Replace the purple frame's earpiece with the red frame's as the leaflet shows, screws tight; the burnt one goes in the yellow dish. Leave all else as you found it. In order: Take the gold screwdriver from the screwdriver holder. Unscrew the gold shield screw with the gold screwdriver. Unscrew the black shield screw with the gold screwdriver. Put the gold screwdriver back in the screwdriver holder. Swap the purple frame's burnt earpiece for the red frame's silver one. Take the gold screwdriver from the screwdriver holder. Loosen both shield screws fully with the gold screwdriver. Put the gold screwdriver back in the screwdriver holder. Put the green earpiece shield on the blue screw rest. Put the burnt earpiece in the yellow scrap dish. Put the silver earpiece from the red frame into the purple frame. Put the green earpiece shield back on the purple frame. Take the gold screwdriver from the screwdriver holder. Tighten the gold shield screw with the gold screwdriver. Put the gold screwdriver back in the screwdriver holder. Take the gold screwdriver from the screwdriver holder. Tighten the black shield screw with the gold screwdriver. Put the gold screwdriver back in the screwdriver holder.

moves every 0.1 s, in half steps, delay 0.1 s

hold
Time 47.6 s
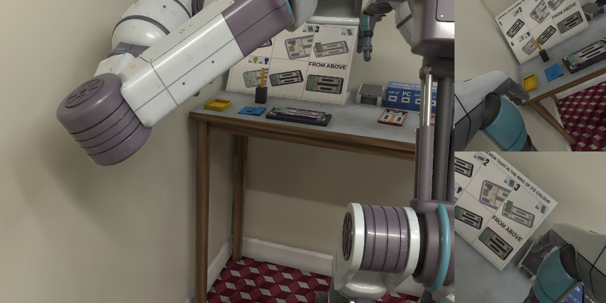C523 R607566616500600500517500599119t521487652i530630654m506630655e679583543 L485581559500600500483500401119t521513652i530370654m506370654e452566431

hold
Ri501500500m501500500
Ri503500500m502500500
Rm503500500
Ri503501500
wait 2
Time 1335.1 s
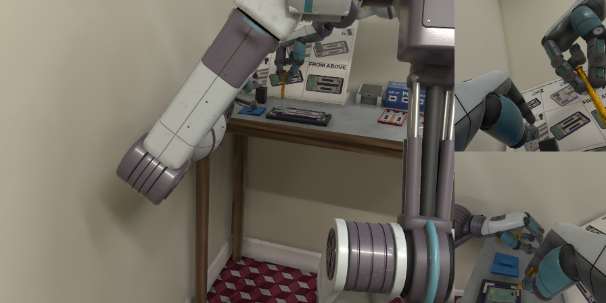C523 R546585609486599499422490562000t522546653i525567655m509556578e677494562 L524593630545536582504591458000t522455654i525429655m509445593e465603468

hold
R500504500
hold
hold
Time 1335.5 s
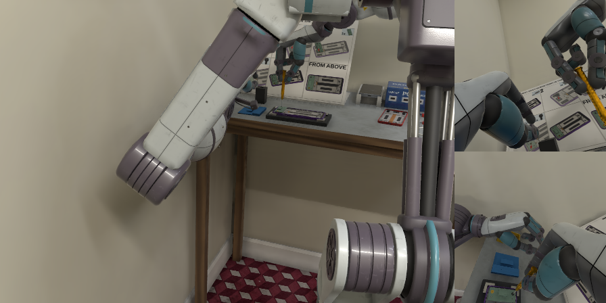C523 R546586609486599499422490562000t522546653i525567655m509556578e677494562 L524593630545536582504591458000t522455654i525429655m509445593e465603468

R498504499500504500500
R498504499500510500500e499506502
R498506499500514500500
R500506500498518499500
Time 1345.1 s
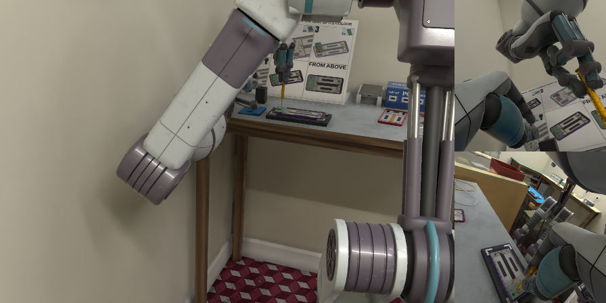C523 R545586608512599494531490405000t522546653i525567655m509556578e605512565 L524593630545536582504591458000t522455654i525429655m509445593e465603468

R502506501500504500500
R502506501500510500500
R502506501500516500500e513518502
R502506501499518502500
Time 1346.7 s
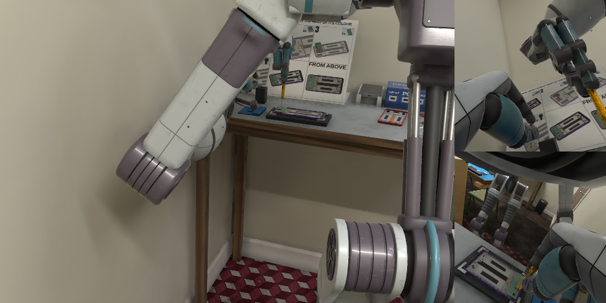C523 R545586609507599488473490404000t522546653i525567655m509556578e621516568 L524593630545536582504591458000t522455654i525429655m509445593e465603468

R503504502499526502500
R503504502499526502500
R503504502499526502500e543518501
R502506501502526501500e544528499
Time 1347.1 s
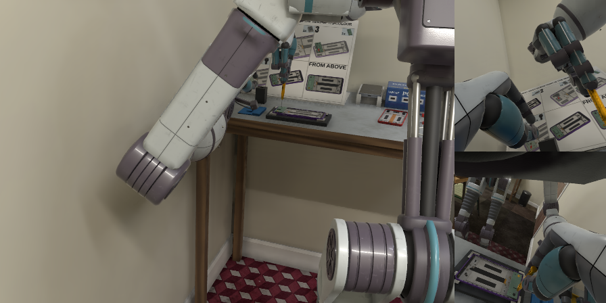C523 R545586609505599486455490411000t522546653i525567655m509556578e629517569 L524593630545536582504591458000t522455654i525429655m509445593e465603468

R502506501502526501500
R502504501499526502500
R502506501499526502500
R502506501500526500500
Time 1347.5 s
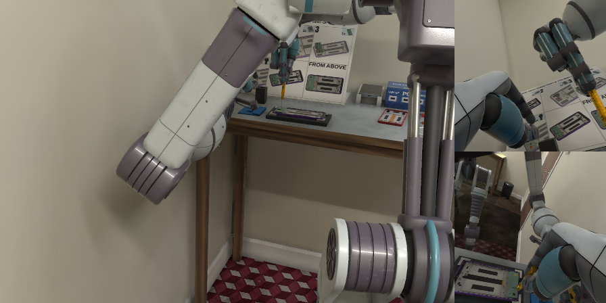C523 R545586609502599486439490421000t522546653i525567655m509556578e638520568 L524593630545536582504591458000t522455654i525429655m509445593e465603468

R502504501500526500500
R502504501500526503500
R503504500500526503500
R504504501500526500500
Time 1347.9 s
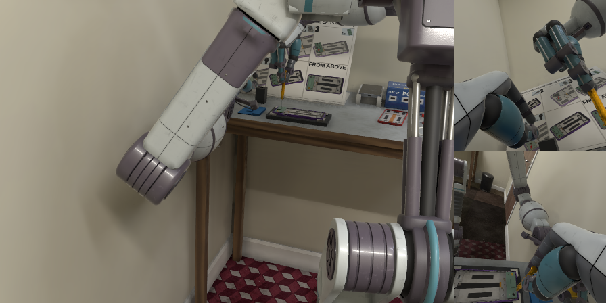C523 R545586609499599486425490434000t522546653i525567655m509556578e646521568 L524593630545536582504591458000t522455654i525429655m509445593e465603468

R502504501500524500500
R502504501499526502500
R503504500500526503500
R503504500502526501500
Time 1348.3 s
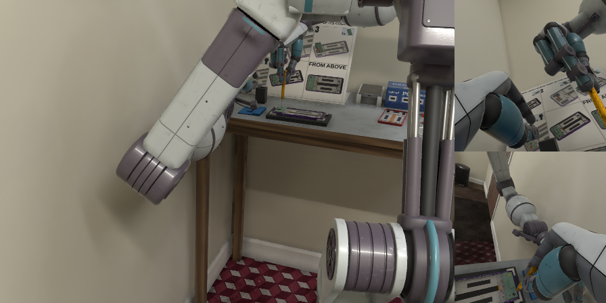C523 R546586609497599486414490450000t522546653i525567655m509556578e654521567 L524593630545536582504591458000t522455654i525429655m509445593e465603468

R503504500500526500500
R502504501500526500500
R502504501502526501500
R502504501500524503500
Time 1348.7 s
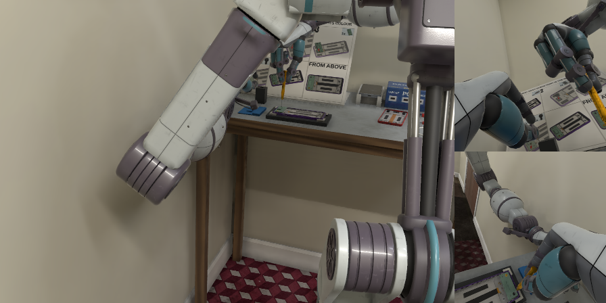C523 R546586609495599487406491467000t522546653i525567655m509556578e662520566 L524593630545536582504591458000t522455654i525429655m509445593e465603468

R503504500499522502500
R502504501500522500500
R502504501500518500500
R502504501500512500500
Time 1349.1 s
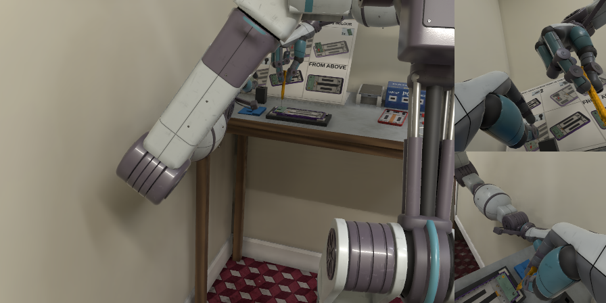C523 R546586609492599488402490482000t522546653i525567655m509556578e668518565 L524593630545536582504591458000t522455654i525429655m509445593e465603468

hold
hold
R501500506497500500500
R500496507496498499500
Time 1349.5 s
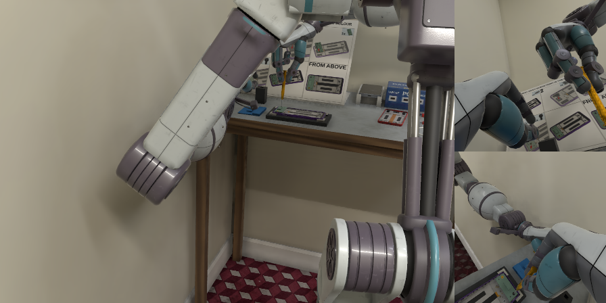C523 R546586609492599487401490486000t522546653i525567655m509556578e669517564 L524593630545536582504591458000t522455654i525429655m509445593e465603468

R498496503496490499500t505519493i503482493
R496496499498482499500
R498498499500470500500
R498496499500460500500
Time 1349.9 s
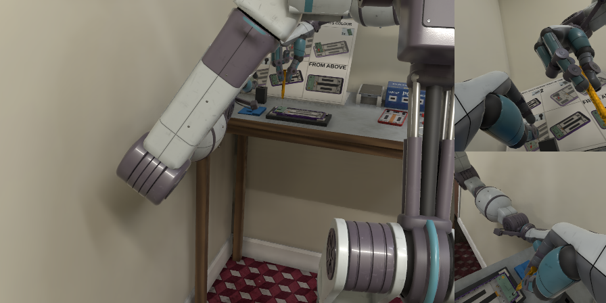C523 R546585610493599485403490477000t522546653i525567655m509556578e666518565 L524593630545536582504591458000t522455654i525429655m509445593e465603468

R496498499500448500500
R494500501501438498500
R493500500500426497500
R494498498500418497500
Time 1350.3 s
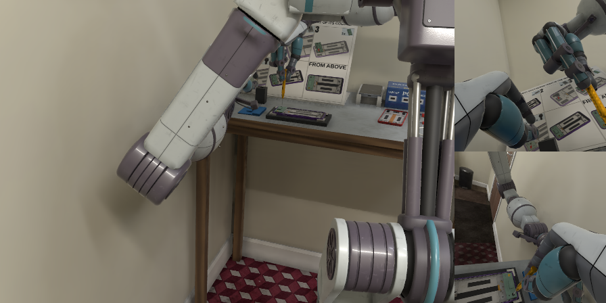C523 R546585610499599484421490440000t522546653i525567655m509556578e652521567 L524593630545536582504591458000t522455654i525429655m509445593e466603468

R495498497500412497500
R495498497501412496500
R495498497502412497500
R496498495502412497500
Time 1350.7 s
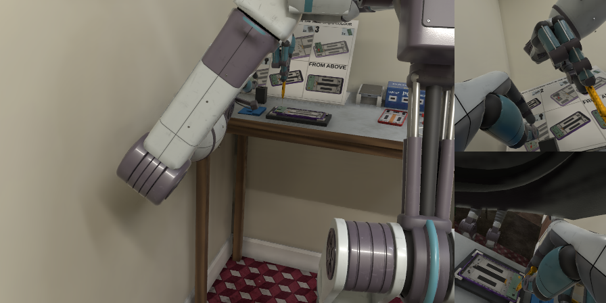C523 R545585609508599487472489405000t522546653i525567655m509556578e624519568 L524593630545536582504591458000t522455654i525429655m509445593e466603468

R496498495501414496500e401458485
R496500495502418494500e415434485
R500498497503416495500e437430485
R502496497502414497500
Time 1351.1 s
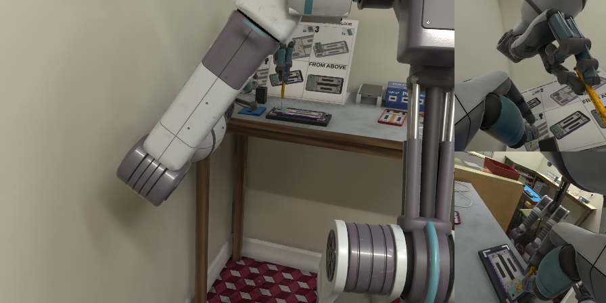C523 R545585608514599495533490406000t523546653i525567655m509556578e605511565 L524594630545536582504591458000t522455654i525429655m509445593e465604468

R502500497501412498500
R504502498501412498500e512476504
R504498498501412498500e535490510
R504498498501412498500e550502516
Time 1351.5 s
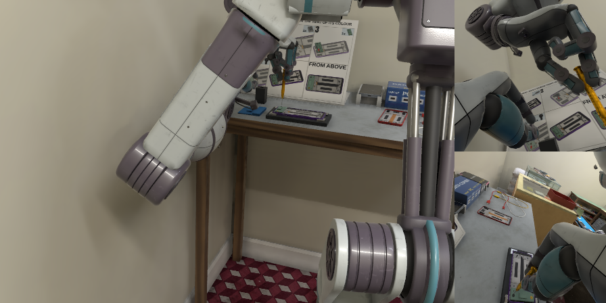C523 R545585608514599504583490445000t523546653i525567655m509556578e602502564 L524593630545536582504591458000t522455654i525429655m509445593e465603468

R502500497503412500500e560510515
R502500497503412500500t503518493e572520516
R503496500502414501500e580526514
R504504498502414501500e591544513
